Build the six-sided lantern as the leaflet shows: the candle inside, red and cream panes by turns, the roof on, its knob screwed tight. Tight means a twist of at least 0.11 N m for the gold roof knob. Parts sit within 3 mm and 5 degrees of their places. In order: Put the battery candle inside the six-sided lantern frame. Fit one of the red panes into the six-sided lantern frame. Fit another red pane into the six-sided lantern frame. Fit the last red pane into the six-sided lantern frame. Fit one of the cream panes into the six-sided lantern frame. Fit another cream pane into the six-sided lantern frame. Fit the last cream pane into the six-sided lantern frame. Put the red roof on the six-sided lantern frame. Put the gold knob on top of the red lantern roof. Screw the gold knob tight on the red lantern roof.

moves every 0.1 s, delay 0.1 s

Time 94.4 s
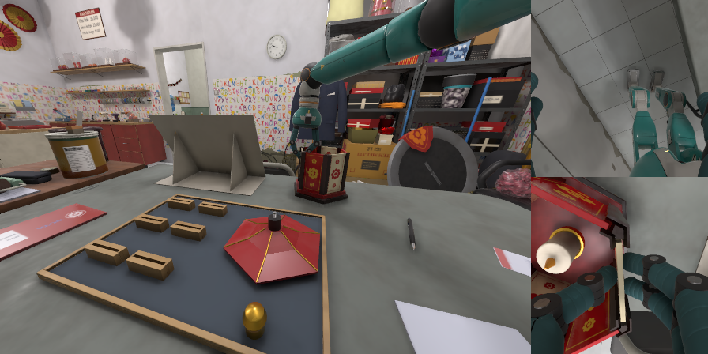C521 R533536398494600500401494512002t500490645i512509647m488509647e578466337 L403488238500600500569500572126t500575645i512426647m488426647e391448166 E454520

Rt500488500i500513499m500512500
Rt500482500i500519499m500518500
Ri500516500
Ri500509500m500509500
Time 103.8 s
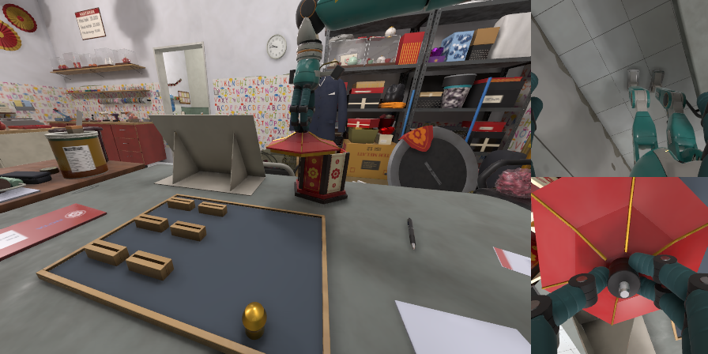C521 R529511373500600499449499414015t500484645i512516646m488518646e589452329 L403488238500600500569500572126t500575645i512426647m488426647e391448166 E454520

R536501540501496500500
R535500538501496499500
R532500534501497499500
R525500526501498500500
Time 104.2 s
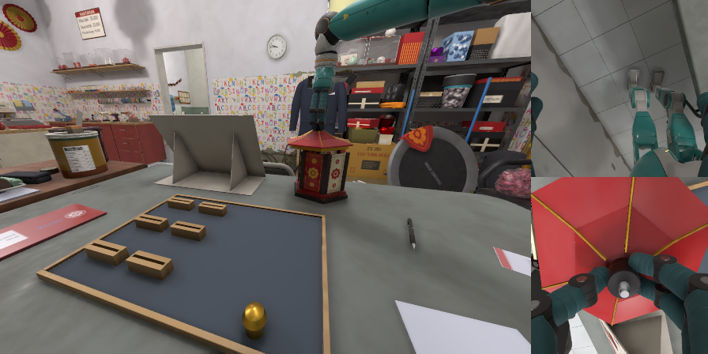C521 R544511389500600499453499412015t500484645i512516646m488518646e589453329 L403488238500600500569500572126t500575645i512426647m488426647e391448166 E454520

R516499516e495499503
R507498508
hold
R500500500
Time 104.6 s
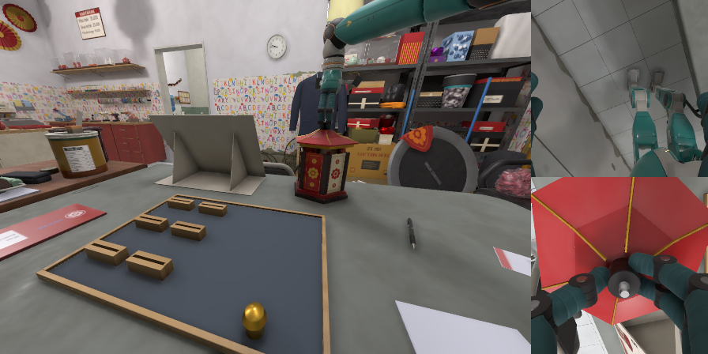C521 R550511396499600500454499411015t500484645i512516646m488518646e587454331 L403488238500600500569500572126t500575645i512426647m488426647e391448166 E454520

hold
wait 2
R500504499499499500500
R500508499
R500509500499499501500
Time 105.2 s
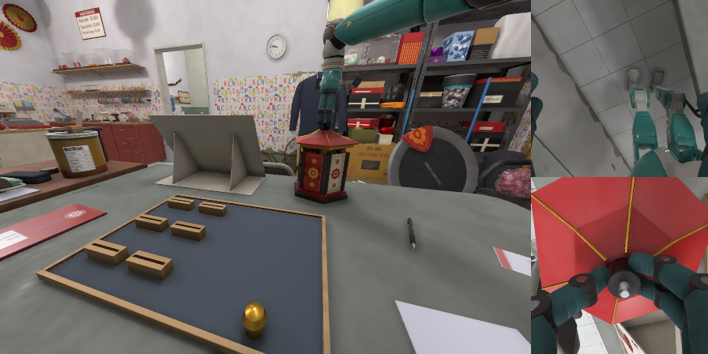C521 R550512396500600499455499411015t500484645i512516646m488518646e587454331 L403488238500600500569500572126t500575645i512426647m488426647e391448166 E454520

R500508500
R500508499
R499507499
R499506500
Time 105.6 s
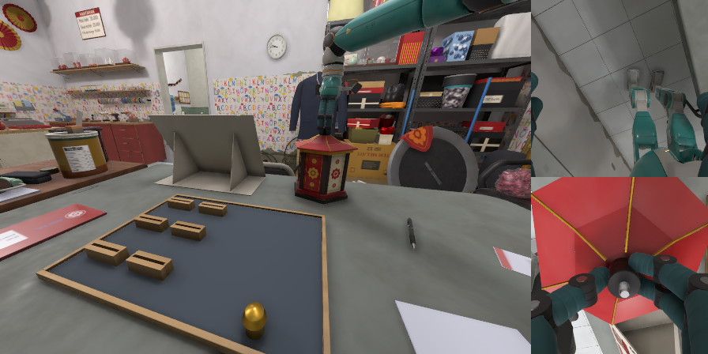C521 R550516395499600498456498410015t500484645i512516646m488518646e587455331 L403488238500600500569500572126t500575645i512426647m488426647e391448166 E454520

R499506500
R499504500m500482493
hold
hold
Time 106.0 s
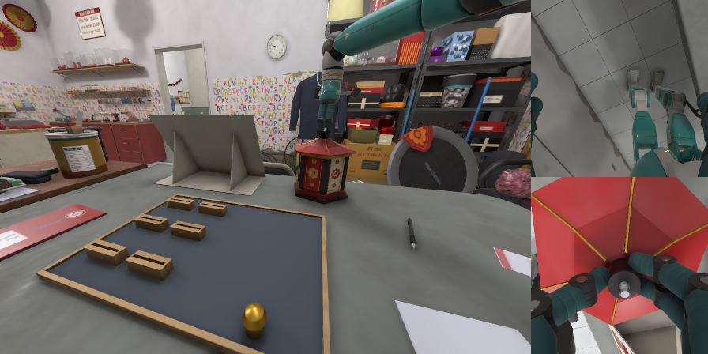C521 R550518396499600499455498410015t500484644i512515646m488518646e587456331 L403488238500600500569500572126t500575645i512426647m488426647e391448166 E454520

R500499500
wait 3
R500500500t500512495i500492497m500489496
Rt500502500i500499500m500498500
Rt500499500i500501500m500501500
Rt500498500i500503500m500502500
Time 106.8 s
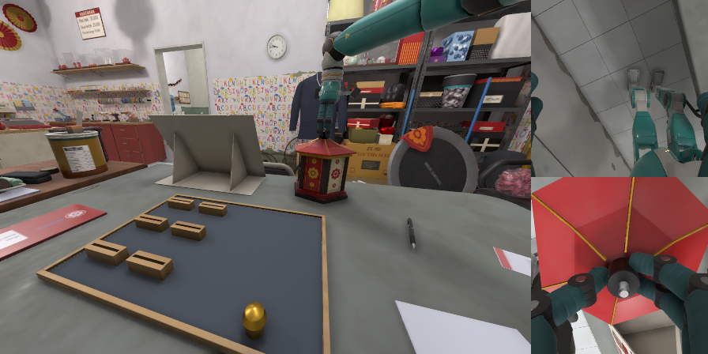C521 R550518396499600499456498410017t500483645i512516646m488519647e587456331 L403488238500600500569500572126t500575645i512426647m488426647e391448166 E454520

Rt500497500i500504500m500503500
Rt500494500i500507500m500506500
Rt500487500i500512500m500511500
Rt500489500m500508499
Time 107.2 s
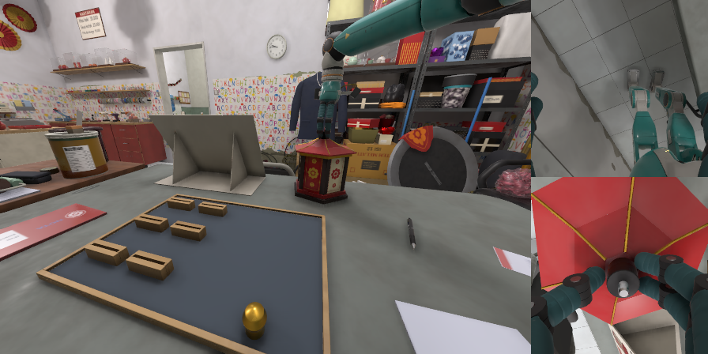C521 R550518396499600499456498410028t500478645i512522646m488524647e587456331 L403488238500600500569500572126t500575645i512426647m488426647e391448166 E454520

hold
hold
R500497500m500501500
R499489499
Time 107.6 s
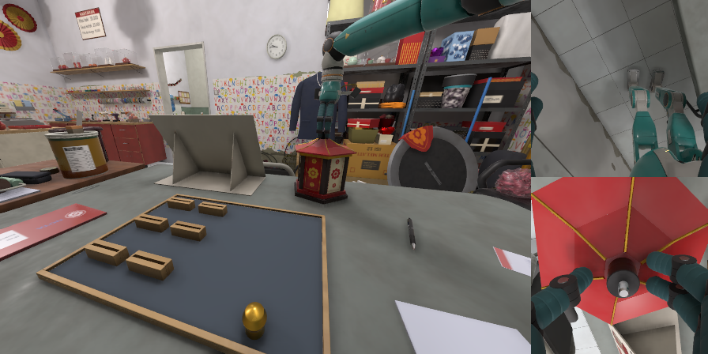C521 R550518396499600498456498410044t500469645i512530646m488530646e587456331 L403488238500600500569500572126t500575645i512426647m488426647e391448166 E454520

R498479496500499500500
R496470491500497500500
R491471482500494500500
R485486468499489500500
